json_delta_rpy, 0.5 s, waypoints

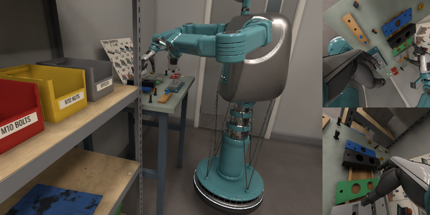R 597 -123 932, 0 0 -100, 74 68 0, 69, tips 15 -11 123, 15 103 125, 6 44 74. L 430 77 1042, 0 -100 0, 0 0 100, 40, tips 15 -19 124, 24 -74 125, 6 -74 125. Base. Camera 403 1172 1210, 7 -92 -37, -100 -8 3

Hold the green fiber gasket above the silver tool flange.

{"right": {"position": {"x": -0.5, "y": -1.8, "z": -14.1}, "rotation": {"roll": 0.0, "pitch": 0.0, "yaw": -14.8}, "grip": 0.36, "thumb": {"thumb_x": 0.2, "thumb_y": 27.3, "thumb_z": 1.1}, "index": {"index_x": 0.1, "index_y": -22.1, "index_z": 1.1}, "middle": {"middle_x": 0.2, "middle_y": -0.2, "middle_z": 0.3}}, "left": {"rotation": {"roll": 0.0, "pitch": -0.1, "yaw": 0.1}, "grip": 0.42, "thumb": {"thumb_x": 0.1, "thumb_y": 0.0, "thumb_z": 0.0}, "index": {"index_x": 0.0, "index_y": -0.1, "index_z": 0.0}, "middle": {"middle_x": -0.1, "middle_y": 0.0, "middle_z": -0.1}}, "base": {"forward": 0.0, "left": 0.1, "turn_left": 0.0}}
